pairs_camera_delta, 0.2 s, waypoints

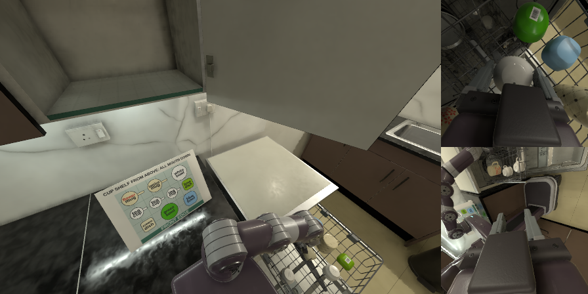R 503 634 193, -34 15 93, 35 94 -2, 42. L 482 495 923, 21 24 95, 94 21 -26, 85. Base. Head 60 40. Camera 1603, 0 -77 -64

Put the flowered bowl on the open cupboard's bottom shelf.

R: position x=+0 y=+0 z=+0 rotation rx=+0.4 ry=-0.1 rz=+0.3 | L: position x=+16 y=-29 z=-64 rotation rx=+0.0 ry=-0.8 rz=+0.1 grip=-4 | base forward=+0 left=+0 turn_left=+0.0 | head pan=-0.1 tilt=+0.0
